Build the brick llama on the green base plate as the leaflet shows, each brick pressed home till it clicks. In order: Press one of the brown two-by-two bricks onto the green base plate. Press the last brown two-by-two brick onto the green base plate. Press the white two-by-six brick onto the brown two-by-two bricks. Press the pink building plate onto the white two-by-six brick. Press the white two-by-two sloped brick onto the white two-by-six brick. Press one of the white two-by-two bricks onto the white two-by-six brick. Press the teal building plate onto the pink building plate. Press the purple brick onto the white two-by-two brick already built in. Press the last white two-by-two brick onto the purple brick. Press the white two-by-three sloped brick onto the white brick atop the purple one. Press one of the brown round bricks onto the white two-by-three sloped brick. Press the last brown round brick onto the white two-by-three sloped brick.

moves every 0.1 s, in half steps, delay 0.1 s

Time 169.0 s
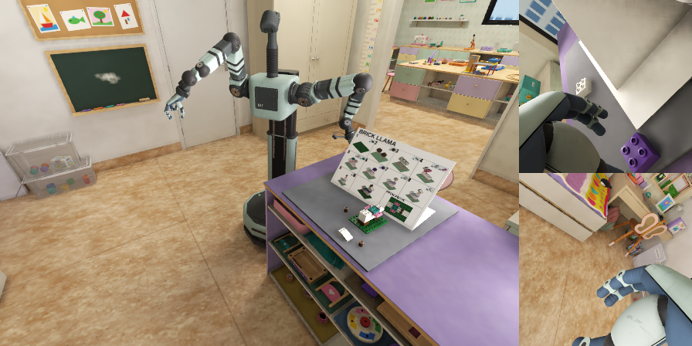C532 R394601544500600501400500498047t513509604i520569605m505569605r492534555e465525594 L626668542500600500439500579072t515504604i517414605m504424605r492466555e615565537

Lt498504499m501492499
hold
hold
hold
L500502504t500497501i500501500m500502500
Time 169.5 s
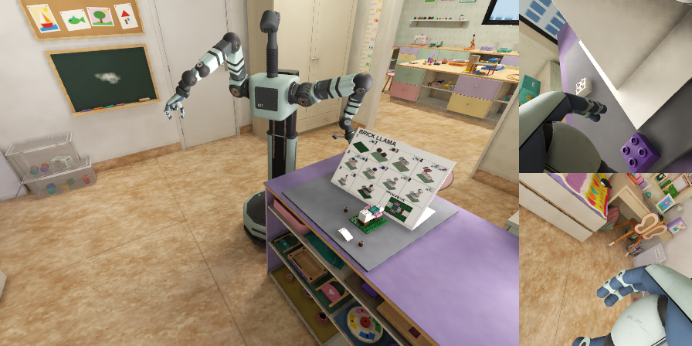C532 R394601544500600501400500498047t513509604i520569605m505569605r492534555e465525594 L626668542500600500439500579080t512510603i520411604m505410605r492466555e615565537

L500504504t500491501i500504501m500505500
L499508503t500488501i500507501m500508500
L499510503t500487501i500509501m500510501
L498512505500498500500t500489500i500510500m500511500
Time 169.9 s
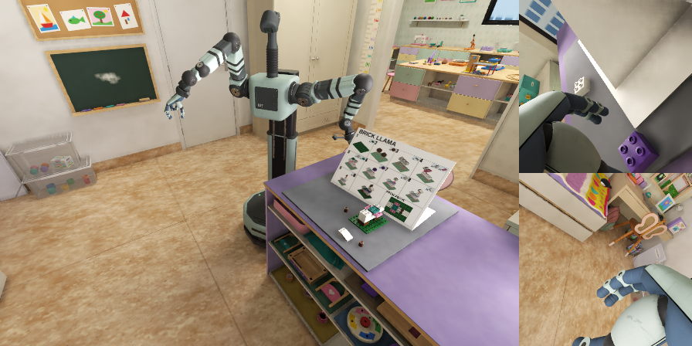C532 R394601544500600501400500498047t513509604i520569605m505569605r492534555e465525594 L626669542500600500439500579071t512500604i519417605m505417605r492466555e616566537

L498514505t500494500i500510500m500511500
L499518503t500496500i500504500m500505500
L498522501i500504500m500505500
L499520503t500496500i500501500m500501500
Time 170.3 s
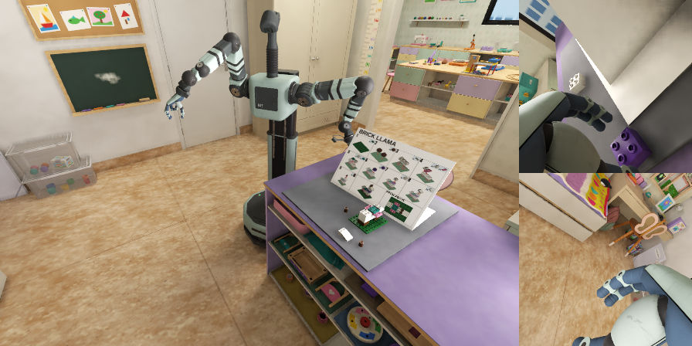C532 R394601544500600501400500498047t513509604i520569605m505569605r492534555e465525594 L626673542500600500438500579052t512492605i519427606m505428605r492466555e618569538

L499514503t501490499i500504500m500504499r500500499
L500508504t501500500i501501500m500501500r499500500
L500504504t500503500i501502500
L499502503i500501500
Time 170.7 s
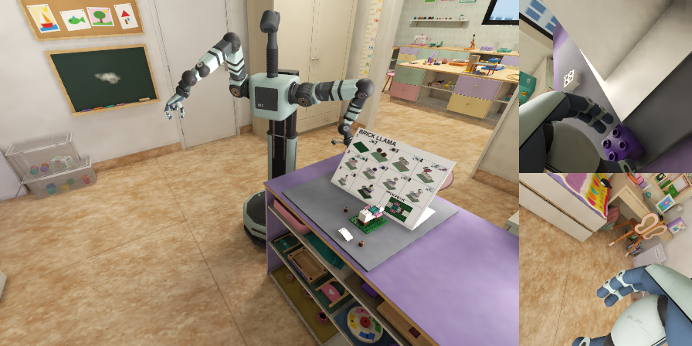C532 R394601544500600501400500498047t513509604i520569605m505569605r492534555e465525594 L626676542500600500438500579045t513487604i520429606m505430605r491466555e619572539

hold
Lr501500500
hold
Lt500498500i500501500m500502500
Lt500495500i500505500m500505500
Lt500495500
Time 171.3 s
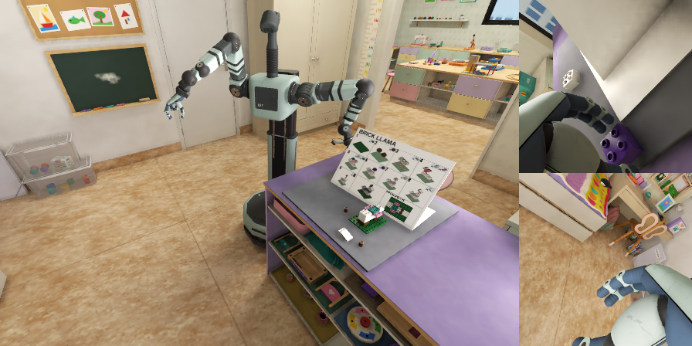C532 R394601544500600501400500498047t513509604i520569605m505569605r492534555e465525594 L626677542500600500438500579046t513490604i520431606m505431605r492466555e619572539

Lt500495500i500505500m500505500
Lt500496500i500505500m500505500
Lt500496500i500505500m500505500
Lt500496500i500506500m500505500
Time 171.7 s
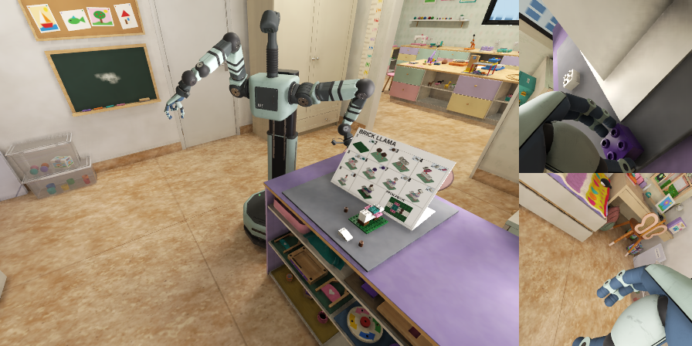C532 R394601544500600501400500498047t513509604i520569605m505569605r492534555e465525594 L626677542500600500438500579034t513484604i520438606m505438605r492466555e619572539

Lt500496500i500506500m500505500
Lt500501500i500506500m500505500
Lt500495499i500503499m500502499
Lt501484497i499506498m500505498r500500498
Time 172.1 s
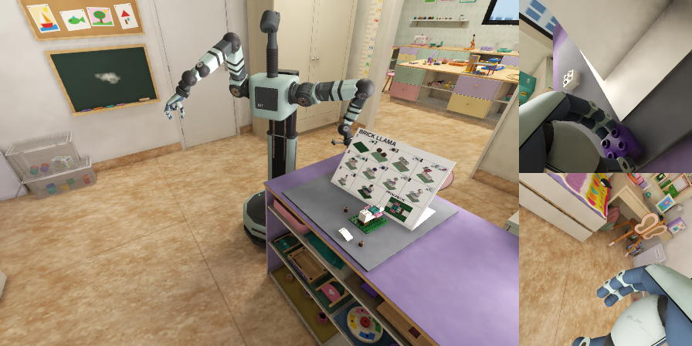C532 R394601544500600501400500498047t513509604i520569605m505569605r492534555e465525594 L626676542500600500438500579029t513484605i520443606m505442605r492466555e619572539

Lt502474493i499509497m500508497
L499496503t502474492i499512497m500510496r500500497
L499486503t502474491i499514496m500512495
L501472502r500500498
